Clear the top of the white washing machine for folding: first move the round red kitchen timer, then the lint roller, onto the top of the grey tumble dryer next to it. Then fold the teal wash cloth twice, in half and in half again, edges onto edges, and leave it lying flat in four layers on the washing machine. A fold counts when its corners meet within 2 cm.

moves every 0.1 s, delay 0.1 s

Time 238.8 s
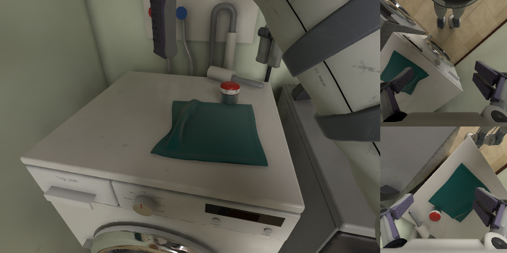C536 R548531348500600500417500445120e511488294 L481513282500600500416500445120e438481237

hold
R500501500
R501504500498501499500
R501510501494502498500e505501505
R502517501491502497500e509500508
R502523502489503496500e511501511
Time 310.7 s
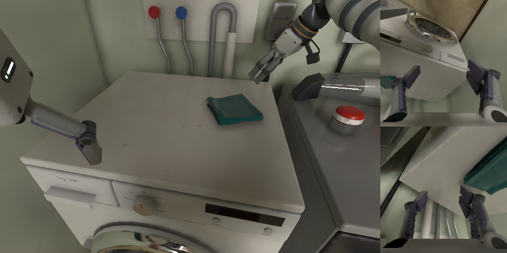C536 R557559403466587536427500431070e586524316 L459540288492594533403500477099e407503236

R497471479498502498523
R494465468497503498500
R492467460497504498527e517498488
R490472455496504497500
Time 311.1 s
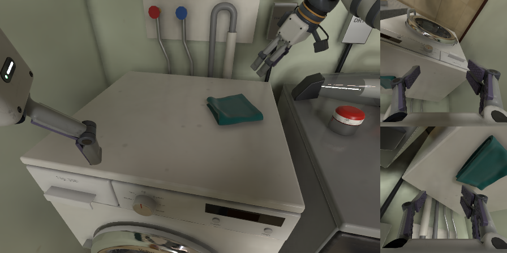C536 R556549395469588536425501434085e590521313 L459540288492594533403500477099e407503236

R491481458496503497500
R493487468497502499500
R495492479497501499500e504504497
hold
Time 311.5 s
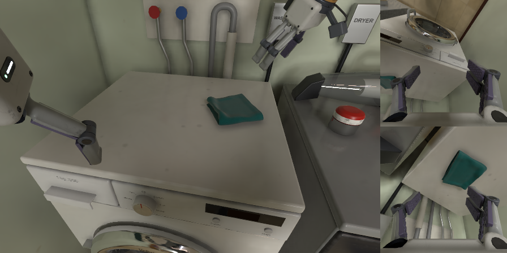C536 R553539379474590535421502438098e597522308 L459540288492594533403500477099e407503236

R499500497498500500503
R500501500
hold
hold
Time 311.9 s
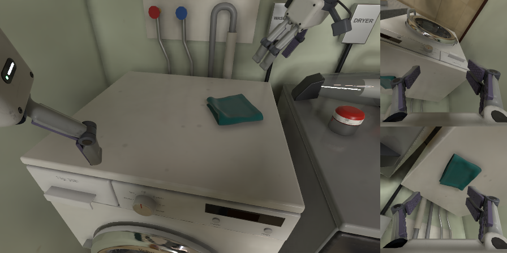C536 R552539376474590534421501439098e597523308 L459540288492594533403500477099e407503236

hold
hold
hold
hold
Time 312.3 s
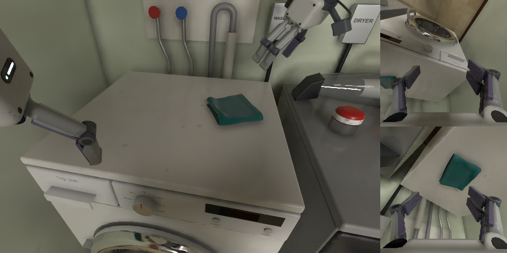C536 R552539376474591534421500438101e597523308 L459540288492594533403500477099e407503236

hold
hold
hold
hold
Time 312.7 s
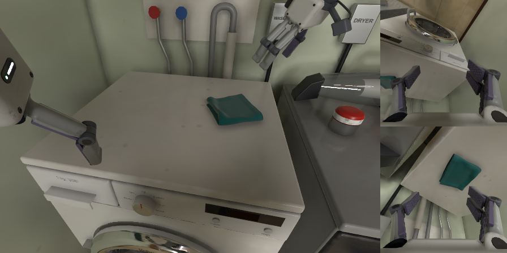C536 R552539376474591534421500438101e597523308 L459540288492594533403500477099e407503236

done
